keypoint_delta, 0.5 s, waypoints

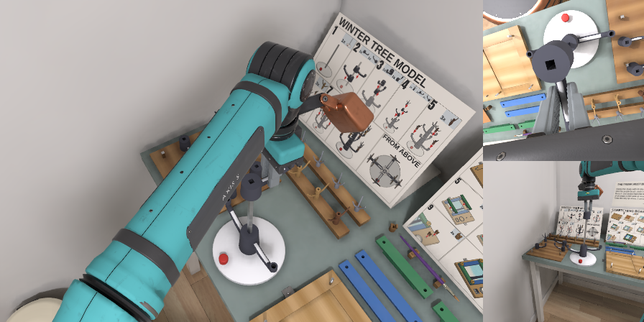R 54 652 431, -1 99 -13, -48 10 87, 11. Base. Camera 925, 0 81 58, 100 0 0

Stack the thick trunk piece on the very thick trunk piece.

R501604503494501509506498489
